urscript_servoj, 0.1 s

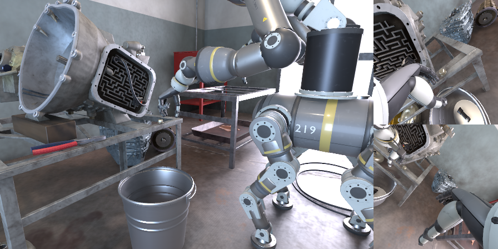R joints 12 3 -67 136 -64 -83 43, 361 53 620, 0 0 -100, 100 0 0, 81, tips 13 -10 103, 18 89 104, 3 90 105, -11 90 102, -24 88 86. L joints 14 25 5 126 11 -52 20, 514 286 499, -1 0 -100, -100 -8 1, 40, tips 13 -12 105, 20 -65 106, 5 -65 106, -9 -33 56, -18 -33 50. Torso joints 10. Camera -35 955 675, 56 -79 -24, -82 -58 0
servoj([0.2074, 0.0566, -1.1671, 2.3725, -1.1221, -1.4509, 0.7523]) # right
rq_move(0) # right
set_thumb([0.013, -0.010, 0.103]) # right
set_index([0.018, 0.089, 0.104]) # right
set_middle([0.003, 0.090, 0.105]) # right
set_ring([-0.011, 0.090, 0.102]) # right
set_little([-0.024, 0.088, 0.086]) # right
servoj([0.2485, 0.4375, 0.0809, 2.2044, 0.1881, -0.9126, 0.3513]) # left
rq_move(129) # left
set_thumb([0.013, -0.012, 0.105]) # left
set_index([0.020, -0.065, 0.106]) # left
set_middle([0.005, -0.065, 0.106]) # left
set_ring([-0.009, -0.033, 0.056]) # left
set_little([-0.018, -0.033, 0.050]) # left
set_torso([0.010])

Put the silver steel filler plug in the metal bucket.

servoj([0.3686, 0.4625, 0.0192, 2.1611, 0.2099, -0.9481, 0.3233]) # left
rq_move(146) # left
set_thumb([0.013, -0.018, 0.104]) # left
set_index([0.020, -0.062, 0.105]) # left
set_middle([0.005, -0.061, 0.105]) # left
set_ring([-0.009, -0.034, 0.055]) # left
